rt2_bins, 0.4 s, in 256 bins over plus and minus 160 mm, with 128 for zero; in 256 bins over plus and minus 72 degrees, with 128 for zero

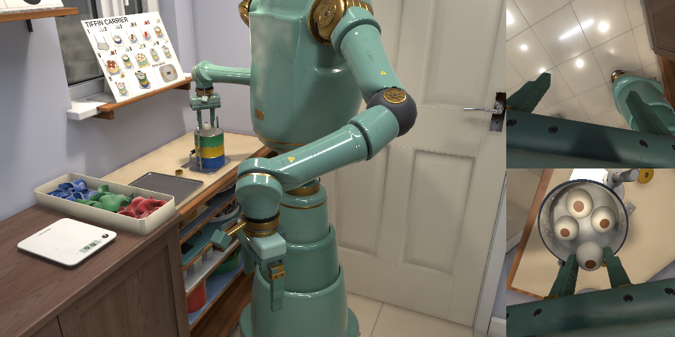R 158 -476 955, -1 -10 -99, 100 -10 0, 38. L 383 524 959, 0 0 -100, 0 -100 0, 110. Base. Camera 660 1142 1489, -36 -84 -40, -91 41 -3

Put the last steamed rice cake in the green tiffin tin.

0 128 128 98 128 128 128 174 128 128 128 128 128 128 0 128 128 128
